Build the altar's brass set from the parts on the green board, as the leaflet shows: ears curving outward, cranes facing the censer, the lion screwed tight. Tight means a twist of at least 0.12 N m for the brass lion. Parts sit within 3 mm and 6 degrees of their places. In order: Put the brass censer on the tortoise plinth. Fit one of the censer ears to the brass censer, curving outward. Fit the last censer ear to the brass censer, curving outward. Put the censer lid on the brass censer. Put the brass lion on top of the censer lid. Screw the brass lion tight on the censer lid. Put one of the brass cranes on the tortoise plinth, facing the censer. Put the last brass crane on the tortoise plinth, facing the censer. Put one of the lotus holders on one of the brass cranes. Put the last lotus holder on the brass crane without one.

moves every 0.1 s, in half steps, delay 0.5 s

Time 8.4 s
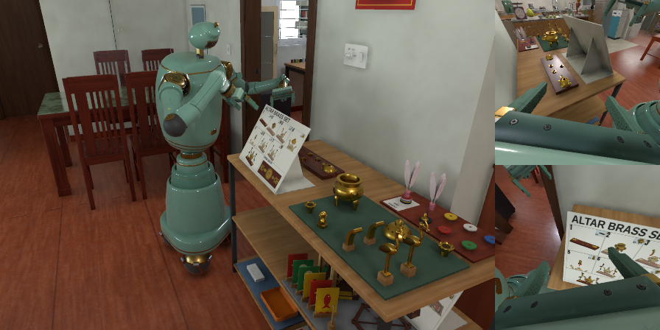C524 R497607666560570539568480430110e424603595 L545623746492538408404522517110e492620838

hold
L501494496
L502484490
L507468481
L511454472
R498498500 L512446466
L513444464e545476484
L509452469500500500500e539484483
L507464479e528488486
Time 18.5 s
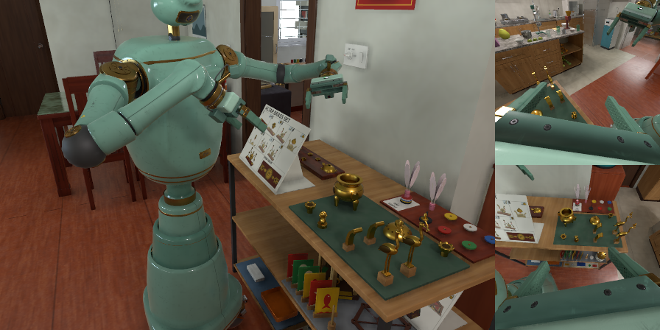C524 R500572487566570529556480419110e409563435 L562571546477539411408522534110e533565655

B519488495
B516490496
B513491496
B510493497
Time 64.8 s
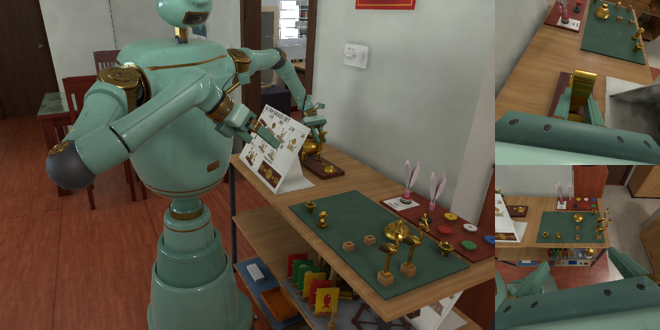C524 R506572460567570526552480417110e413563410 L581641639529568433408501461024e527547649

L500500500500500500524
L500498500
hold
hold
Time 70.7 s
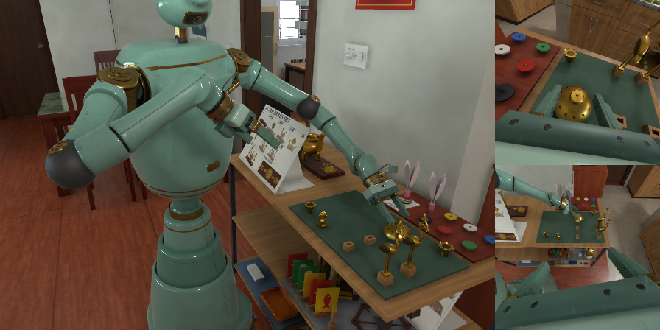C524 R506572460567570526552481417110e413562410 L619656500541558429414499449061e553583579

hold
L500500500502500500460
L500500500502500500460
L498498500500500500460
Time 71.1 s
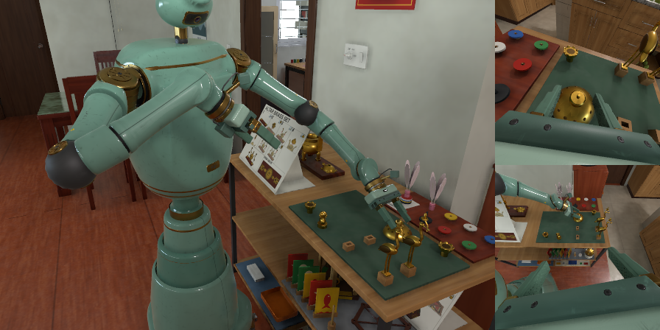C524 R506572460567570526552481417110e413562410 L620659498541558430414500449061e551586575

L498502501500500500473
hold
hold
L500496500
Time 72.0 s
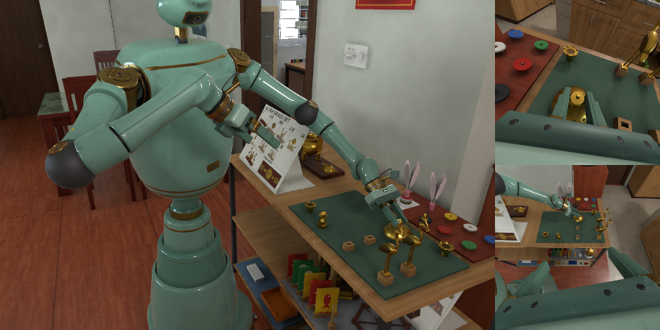C524 R506572460567570526552481417110e413562410 L620659498541558430414500449027e551586575

L500460500
L500472500
L498484500
hold
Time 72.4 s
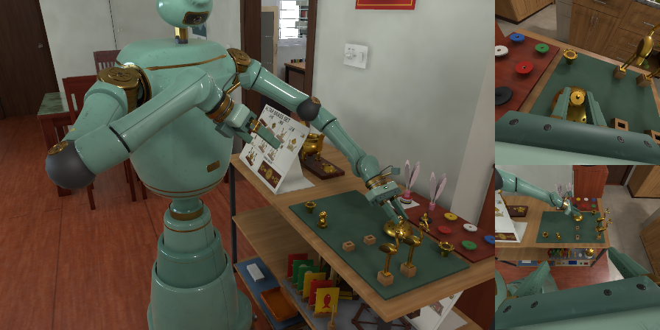C524 R506572460567570526552481417110e413562410 L620654498541559430414500449027e555579579

hold
L500496502
hold
L499496504499498498500
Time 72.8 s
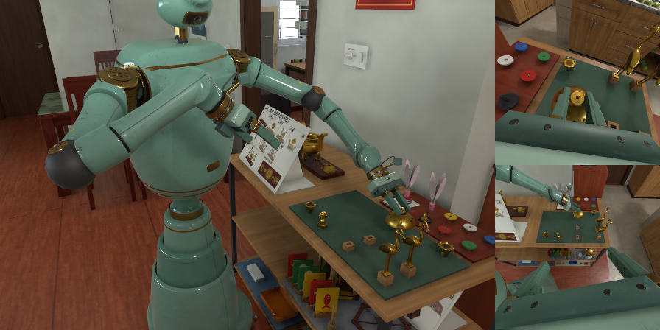C524 R506572460567570526552481417110e413562410 L620647498541559430414500449027e558573582

L499490514499492498500
L497482530497486497500
L493472554495476497500
L488464575495466497500
L485452597495454497500
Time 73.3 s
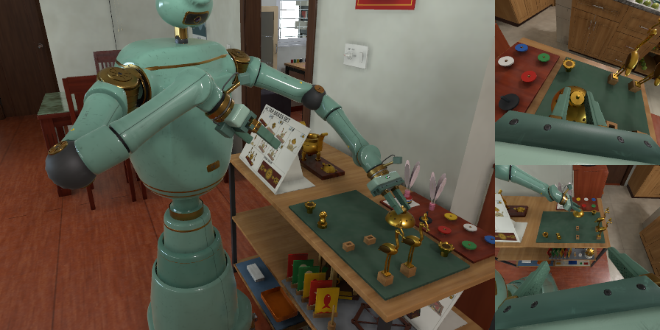C524 R506572460567570526552481417110e413562410 L620646498541559430414500449027e558573582

L483446611493448494500
L483446619494446492500
L483444621494444490500
L483444621496444491500
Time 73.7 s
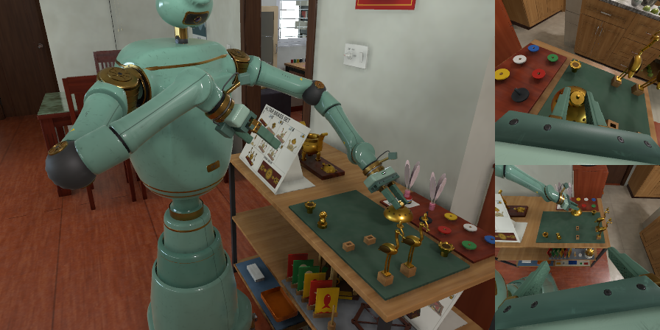C524 R506572460567570526552481417110e413562410 L620643505550556434420501440027e559569590

L481444623497444489500
L481444623498444489500
L478444624498444489500
L476446624500442490500
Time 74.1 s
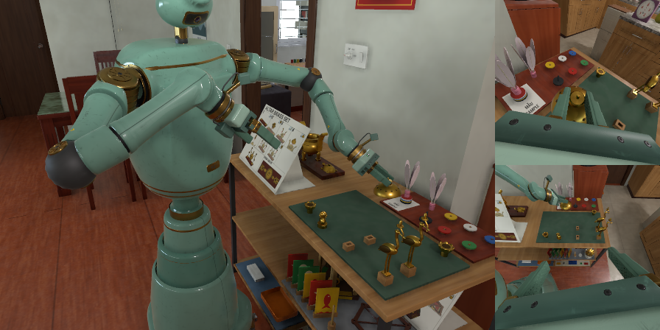C524 R506572460567570526552481417110e413562410 L616631532576551459452500412027e555560613

L474450625500442492500
L470458624499442494500
L465466627500442498500
L459476628499442504500
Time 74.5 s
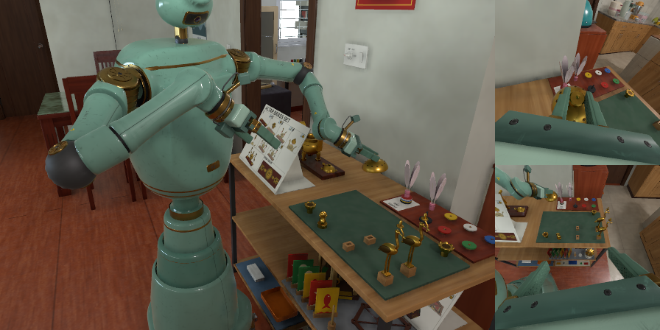C524 R506572460567570526552481417110e413562410 L612619559589545493492500400027e549557625

L453486628497442505500
L449494628494442507500
L447498627492442508500
L445498627490442508500
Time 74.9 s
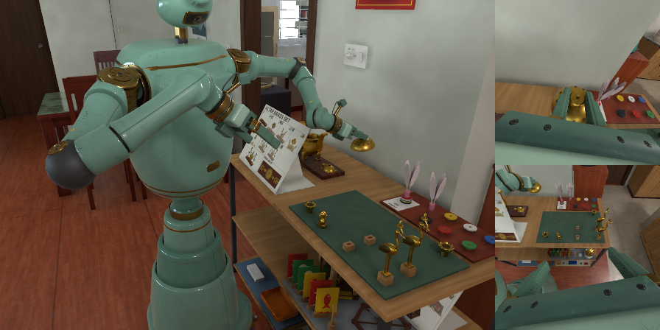C524 R506572460567570526552481417110e413562410 L606610586586541531534500406027e544553633

L443498624490442506500
Re500502500 L442500620491444504500e455478532
L441506615491446504500e453482532
L439522600491450502500
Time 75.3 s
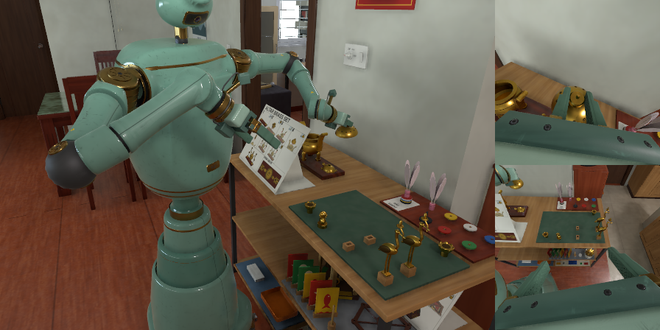C524 R506572460567570526552481417110e413562410 L598607610567546558565500424027e539549639

L440536580494456501500
L443546556498466501500
L452546538500476500500
L464538520500486500500
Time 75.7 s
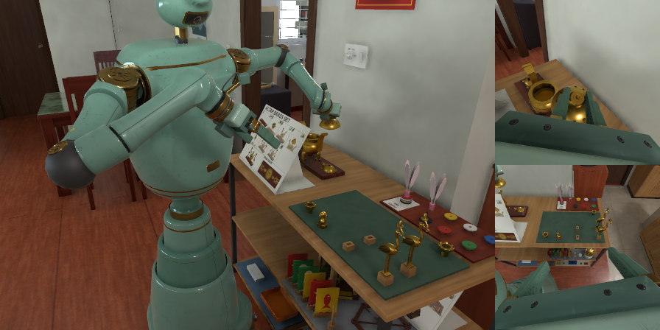C524 R506572460567570526552481417110e413563410 L585608640532555578593500462027e527543649

L478526507500494500500
L487514501500498500500
L494508501500498500500
hold
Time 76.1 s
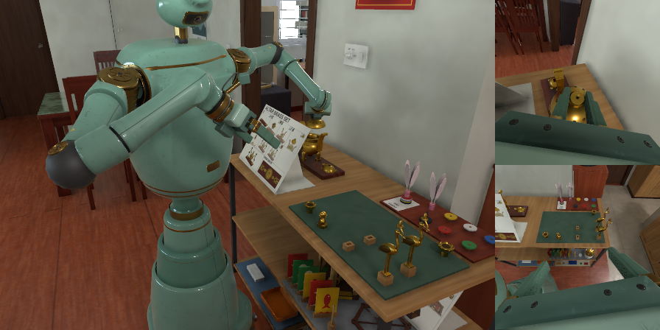C524 R506572460567570526552480417110e413563410 L573617656507558581600501491027e525541650

hold
L498498500
hold
hold
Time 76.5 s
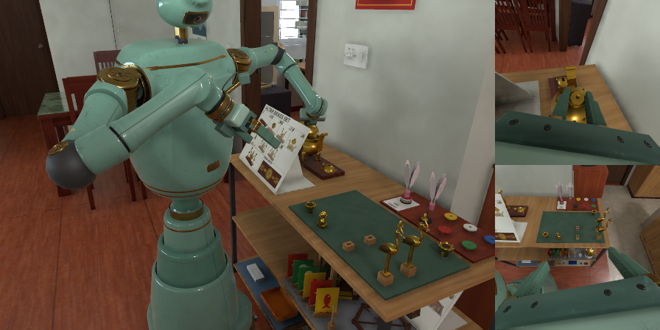C524 R506572460567570526552480417110e413563410 L568622658503558582600501496027e526542649

hold
L502498500
L503500503
L505502503
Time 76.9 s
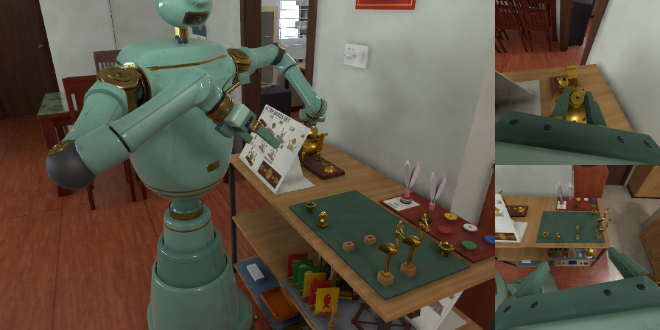C524 R506572460567570526552480417110e413563410 L568623658503558582600501496027e526542649

L507502504
L509502504
L509502504
L510502502
L510502502
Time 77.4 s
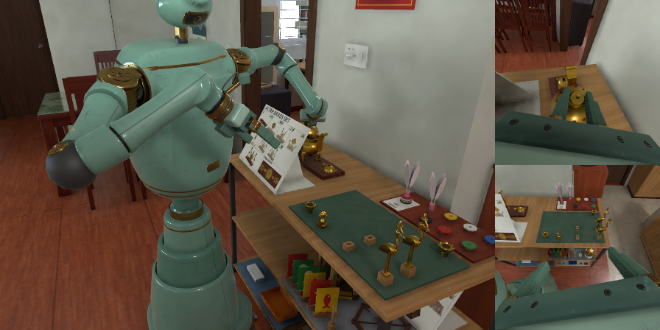C524 R506572460567570526552480417110e413563410 L569623659503558582600501496027e527542649

L507502504
L503504503
L501506502500500498500
L502508500
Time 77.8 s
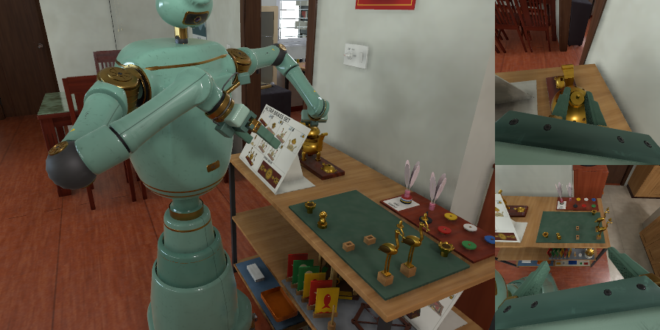C524 R506572460567570526552480417110e413563410 L571624659503558582600501496027e528543648

L500508498
L500508498
L498510500
L498510500
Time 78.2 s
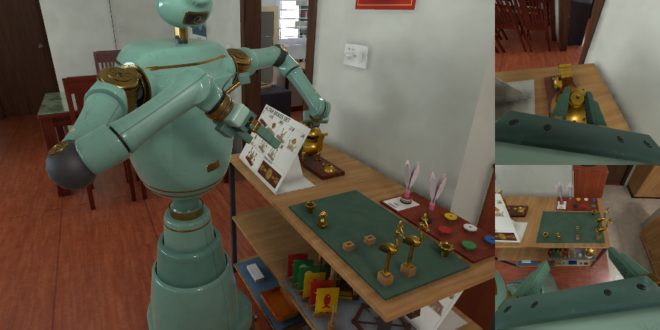C524 R506572460567570526552480417110e413563410 L572625660503558582600501496027e528544648

L500508500
L500506500
L498504500
hold
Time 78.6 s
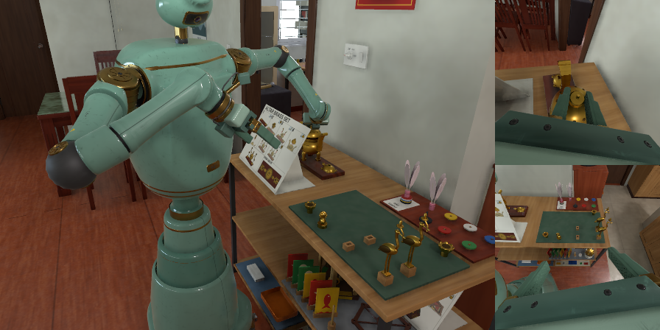C524 R506572460567570526552481417110e413563410 L573628660503558582600500496027e530545647

hold
hold
L498500500500500500524
L498498500
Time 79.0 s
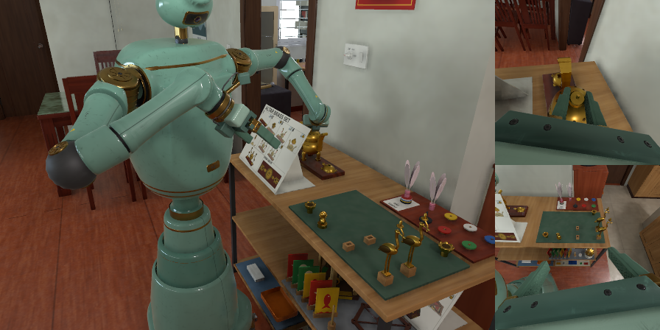C524 R506572460567570526552481417110e413563410 L573629660503558582600500496027e531545646

hold
hold
hold
hold
hold
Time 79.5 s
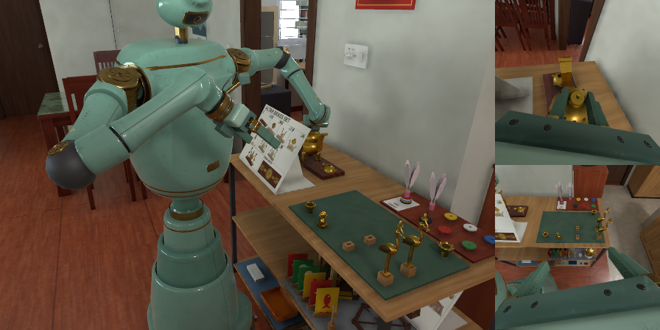C524 R506572460567570526552481417110e413563410 L573630660503558582600500496051e531545646

L499494496
L500486490
L500476482
L501468471498500500500
L504462458494500501500
L510460443492500500509
L519462429484498500500
